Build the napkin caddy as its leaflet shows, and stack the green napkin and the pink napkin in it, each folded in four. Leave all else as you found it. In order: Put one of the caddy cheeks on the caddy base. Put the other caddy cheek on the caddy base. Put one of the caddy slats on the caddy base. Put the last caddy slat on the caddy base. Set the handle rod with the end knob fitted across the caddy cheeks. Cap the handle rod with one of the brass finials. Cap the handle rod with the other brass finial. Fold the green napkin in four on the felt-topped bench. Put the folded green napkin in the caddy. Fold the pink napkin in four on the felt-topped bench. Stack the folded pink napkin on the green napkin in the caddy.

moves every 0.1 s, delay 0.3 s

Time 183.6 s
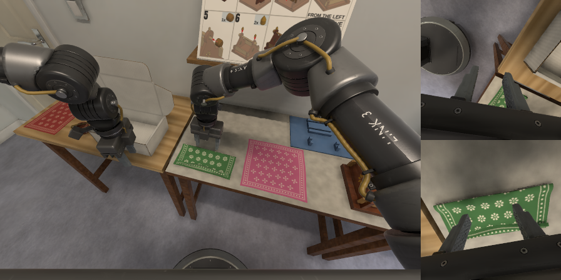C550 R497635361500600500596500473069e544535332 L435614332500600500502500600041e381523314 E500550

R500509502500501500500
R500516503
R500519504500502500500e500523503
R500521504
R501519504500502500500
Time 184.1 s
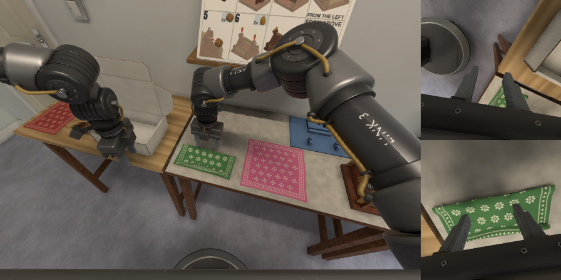C550 R497637362500600500596500472069e544536332 L435614332500600500502500600041e382523315 E500550

R501514503
R501509501
R500505500
R500505500
R500504500e502507502
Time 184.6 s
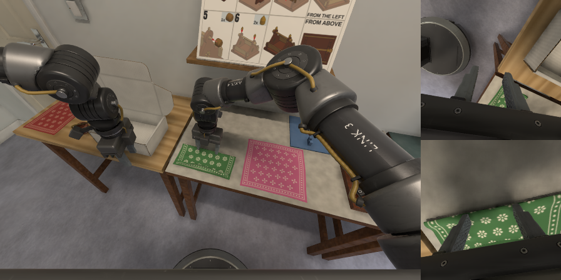C550 R497646363500600500595500470069e542545333 L435614332500600500502500600041e382523314 E500550

R500505500e502510501
hold
hold
hold
hold
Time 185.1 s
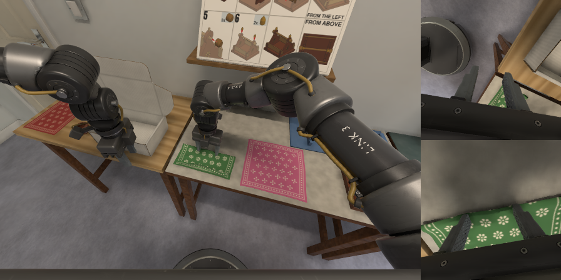C550 R497649364500600500595500470069e543549333 L435615332500600500502500600041e382523315 E500550

R500500500500500500494
R500501500
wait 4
R500501499500500500495
hold
hold
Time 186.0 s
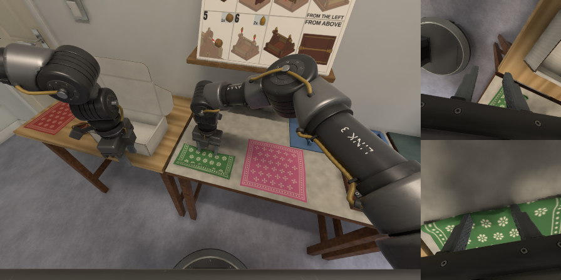C550 R497649364500600500595500470064e542549333 L435615332500600500502500600041e382523315 E500550

hold
R500501500500500500494
hold
hold
hold
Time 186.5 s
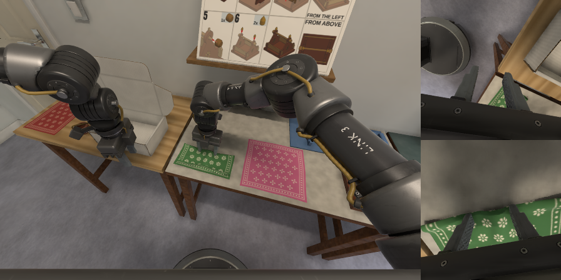C550 R497649364500600500595500470059e543549333 L435615332500600500502500600041e382523315 E500550

R500501500500500500495
hold
hold
hold
R500501500500500500495
hold
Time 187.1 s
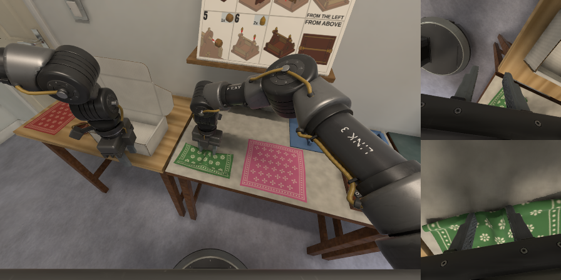C550 R497649364500600500595500470048e542549333 L435614332500600500502500600041e382523315 E500550

hold
hold
R501501500500500500494
hold
hold
hold
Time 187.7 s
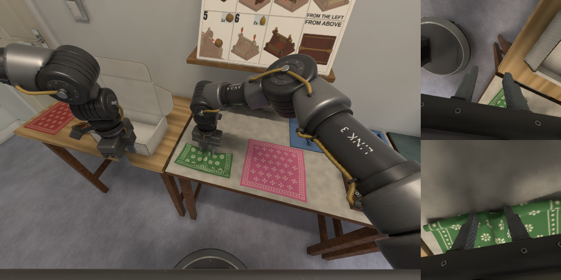C550 R497649364500600500595500470038e542549333 L435614332500600500502500600041e382523315 E500550

R500501500500500500495
hold
hold
hold
R500501499500500500494
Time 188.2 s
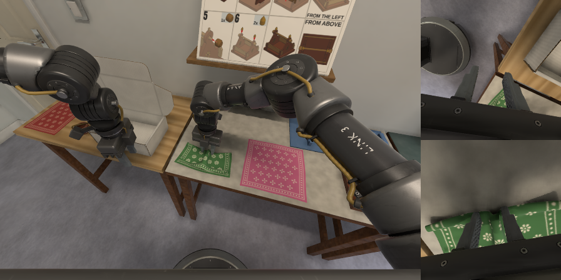C550 R497649364500600500595500470033e542549333 L435614332500600500502500600041e382523315 E500550

hold
hold
hold
R500501500500500500495
hold
hold
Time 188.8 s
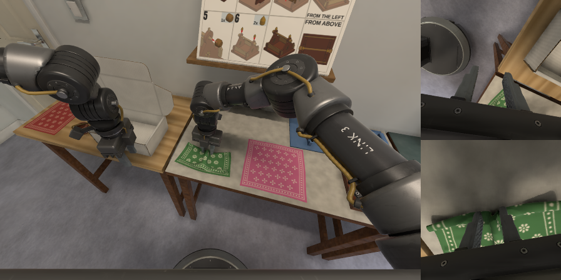C550 R497649364500600500595500470028e543549333 L435614332500600500502500600041e382523315 E500550

hold
R501501500500500500495
hold
hold
hold
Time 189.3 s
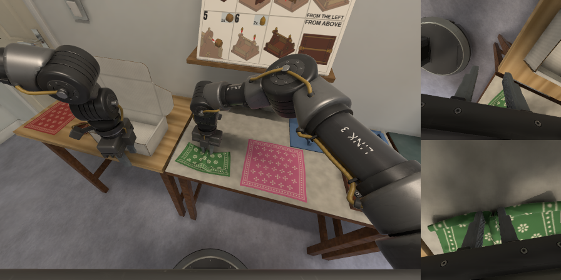C550 R497649364500600501596500470018e542549333 L435614332500600500502500600041e382523315 E500550

R500501500500500500494
hold
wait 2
R500501500500500500496
hold
hold
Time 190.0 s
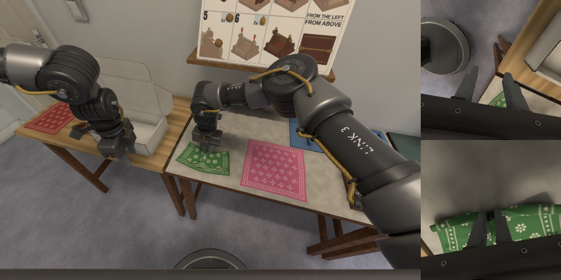C550 R497649364500600501596500470013e543549333 L435614332500600500502500600041e382523315 E500550

hold
hold
hold
R501501500499500500497
hold
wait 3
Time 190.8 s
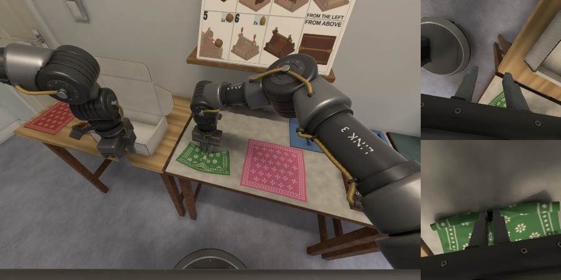C550 R497649364500600500596500471009e543549333 L435614332500600500502500600041e382523315 E500550

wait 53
R500500499
R500497499
R500493499
R500491498
R500489498
R499488498
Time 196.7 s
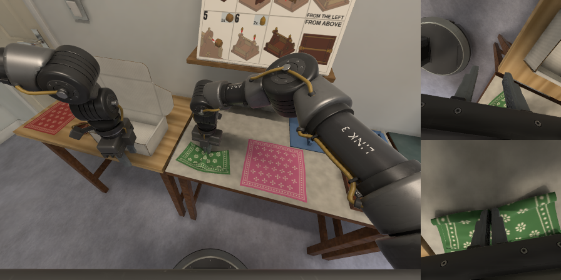C550 R497648363500600500596500471004e543549333 L435615332500600500502500600041e382523315 E500550

R499488499
R499489499
R500489499
R500489498
R501489498
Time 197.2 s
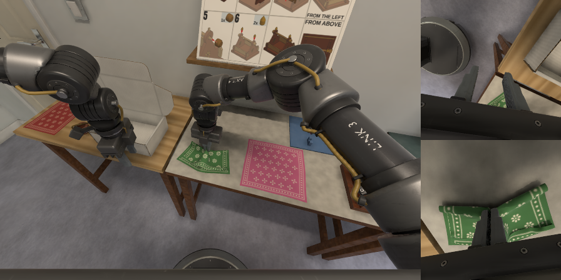C550 R497642363500600500596500470003e544545333 L435614332500600500502500600041e382523315 E500550

R501491499
R500493500
hold
hold
hold
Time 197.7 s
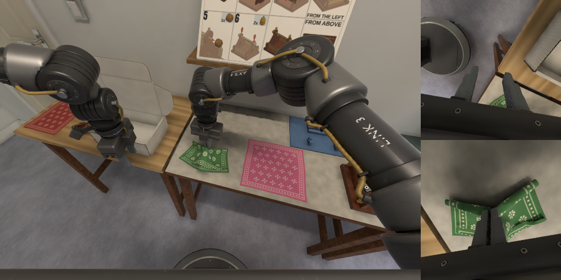C550 R497637362500600500596500471003e545541333 L435614332500600500502500600041e382523315 E500550

hold
R501496499
R501493499
R500490501
R500490501
R500490501
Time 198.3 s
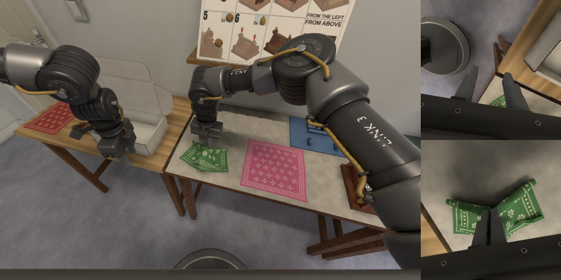C550 R497635362500600500596500471003e545540333 L435615332500600500502500600041e382523315 E500550

R500491500
R500491500
R500490500
R500491500
R500492500
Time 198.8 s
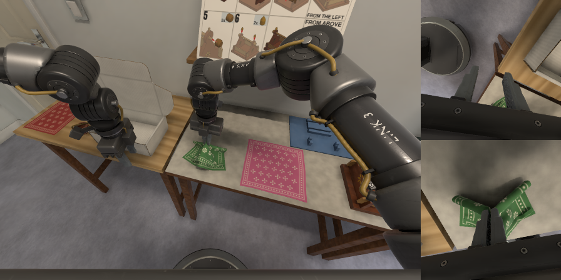C550 R497631362500600500596500471003e545537333 L435615332500600500502500600041e382523315 E500550

hold
hold
hold
hold
R500499500
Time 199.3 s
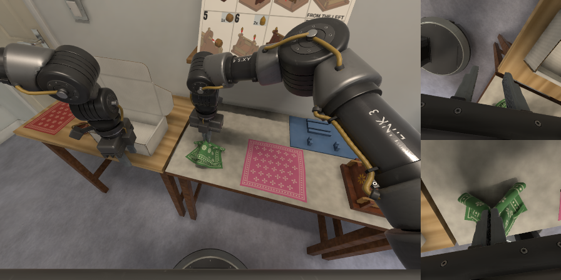C550 R497628362500600500596500471003e546535332 L435615332500600500502500600041e382523315 E500550

L501500500
L504502499500500499500
L510506498500500496500
L519512497500499493500
L529517495499498489500
L538520493499497485500
L545521490498495482500
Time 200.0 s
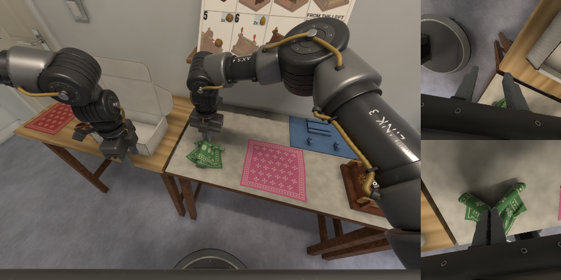C550 R497628363500600500596500471003e546535332 L438616332504600500502500600041e382524315 E500550

L552520487498492479500
L558518485496490476500e496540503
L562513485495487473500e493544500
L564508485493483471500e492549497
L562501486491479470500e491554493
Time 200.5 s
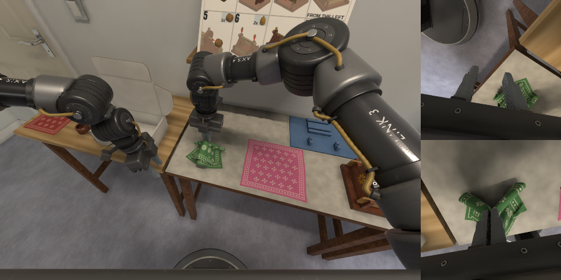C550 R497628363500600500596500471003e546535332 L459626327531595499493504600041e381538318 E500550

L557495488489476469500e492555489
L550489494487473470500e492557485
L541485500485470470500e493556481
L530484505482469471500e492555476
L518485510480467473500
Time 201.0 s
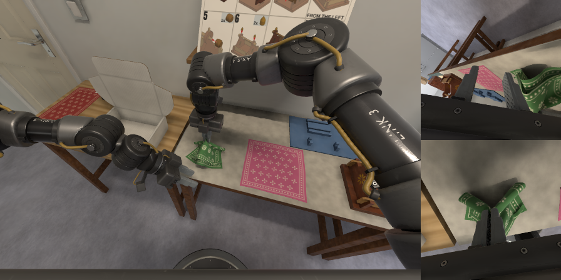C550 R497628363500600500596500471003e546535332 L489628321572569504468527591041e379561317 E500550

L506488515479466475500
L496493518478466477500
L487499518478467479500
L480504517478468481500
L475509515479470484500
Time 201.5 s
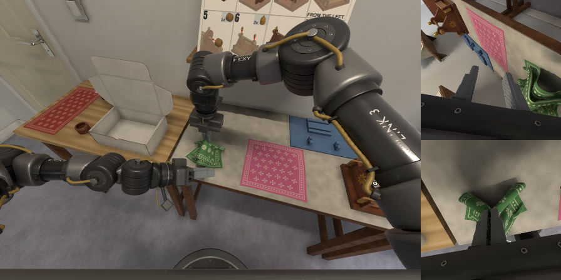C550 R497627363500600500596500471003e546534332 L500621325587538532450570550041e376586306 E500550

L472512512480473486500
L472514508482476488500
L474514505485479491500
L478513503488483493500
L483511502491487495500
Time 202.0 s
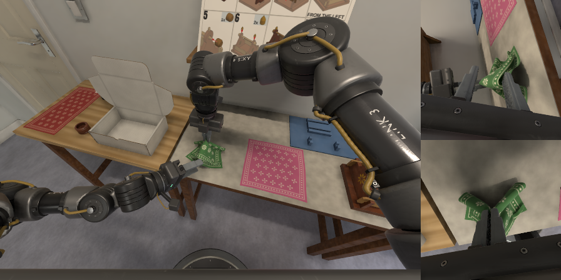C550 R497627363500600500596500471003e546534332 L488625332571533562464593492041e372605288 E500550

L489508501494491496500
L494504500497495498500
hold
hold
hold
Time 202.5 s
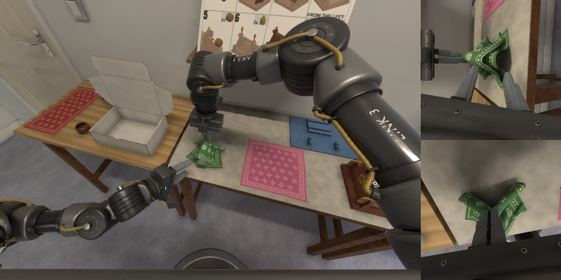C550 R497627363500600500596500471003e546535332 L480630333561537570476593472041e372610281 E500550

L503501502500500500507
L505502504500500500516
L506503506
L506503506500500500518
L506503506
L506503506500500500509
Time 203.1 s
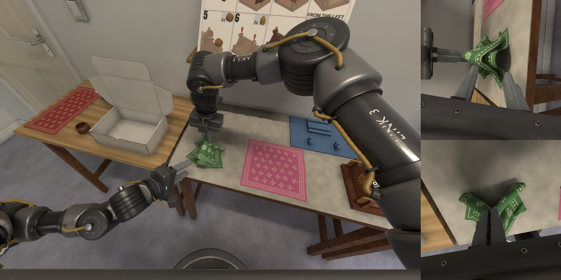C550 R497627363500600500596500471003e546535332 L481630334560537570476593472047e373610281 E500550

L506503506
L507503506
L508503507501500499500
L509502509
L509502509502500499500
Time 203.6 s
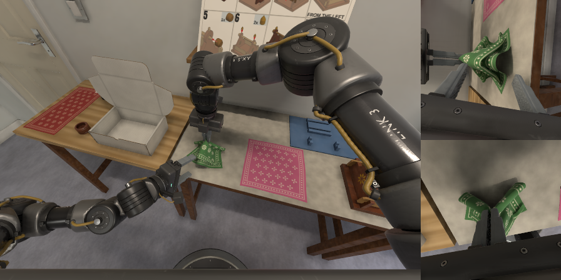C550 R497627363500600500596500471003e546534332 L484632337560537570476593472074e376611285 E500550

L509502510502500498500
L509502509502500498500
L509500510503500498500e508502507
L510499511503500498500
L510499511503500498500
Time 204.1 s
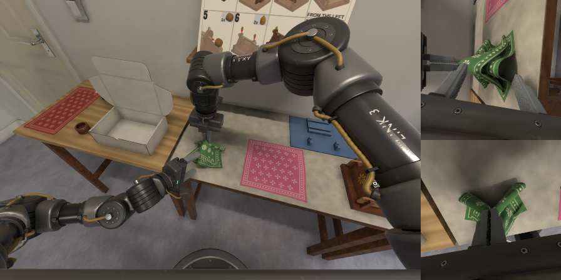C550 R497627363500600500596500471003e546534332 L488633341561534571478594474074e380613286 E500550

L509500509502500498500
L507500507502500498500
L504500504
hold
hold
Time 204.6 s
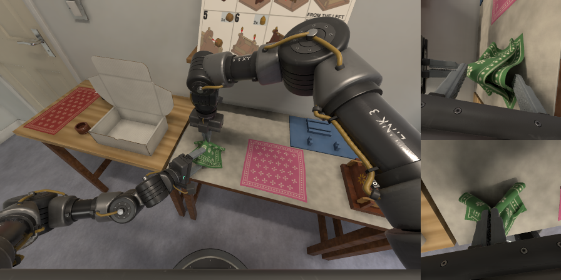C550 R497627363500600500596500471003e546535332 L493633346562529573481596478074e384615289 E500550

hold
L500498500500500499494
L499496500501500499485
L499496499502500498500
L500496499503500498490
L500496499
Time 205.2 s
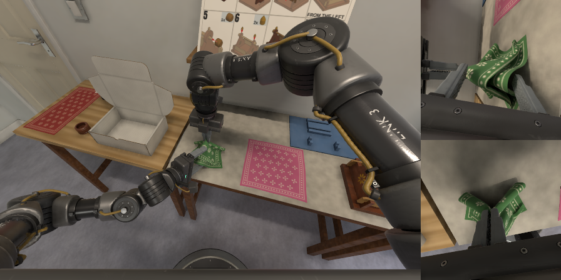C550 R497627363500600500596500471003e546535332 L494633347563527573483596479068e385616290 E500550

L500496500502500498490
L500496500502500498491
L500497499503500498490
L500496499503500498490
L500497499502500498483
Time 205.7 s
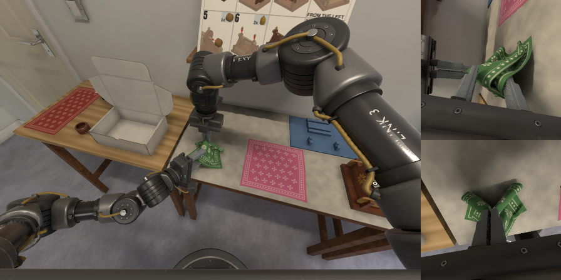C550 R497627363500600500596500471003e546535332 L493631347564522574486598483041e385616288 E500550

L499496499502500498500
L499496499502500498490
L500497499502500498490
L500497500502500498490
L501497500503500498493
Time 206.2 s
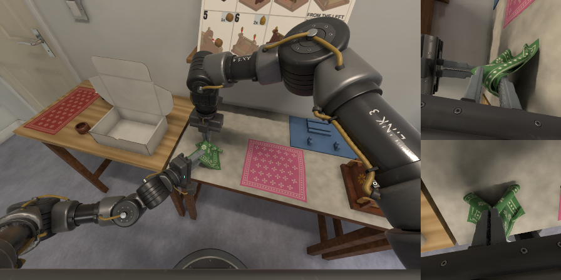C550 R497627363500600500596500471003e546535332 L493629347564517575489599487021e385618287 E500550

L500497500503500498495
L501497499
L500497500502500499500
L501498500501500499500
R501500500501500500495
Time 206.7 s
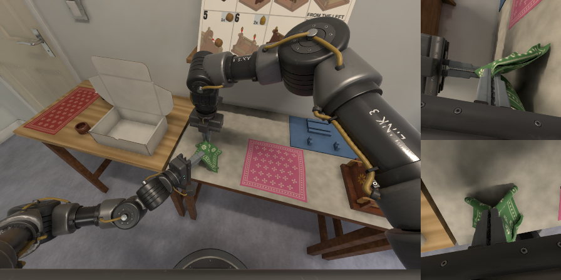C550 R497627363500600500596500471003e546535332 L493628347565512575492599491003e385619285 E500550

hold
L500499500
hold
hold
hold
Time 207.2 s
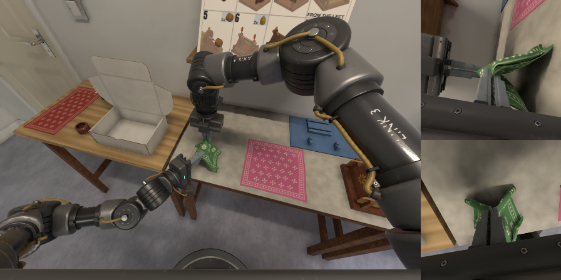C550 R497627363500600501596500471002e546534332 L493627347565511575493599492003e386619285 E500550

hold
hold
hold
hold
R500500499500500500514
R500500498500500500527
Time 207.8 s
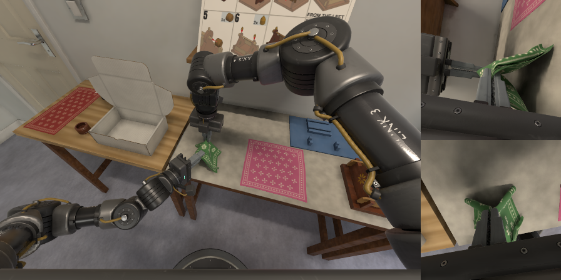C550 R497627363500600501596500471002e546534332 L493627347565510575493599492003e386619285 E500550

hold
R500500498500500500540
R499500499500500500540
R499500498500500500540
R498499496
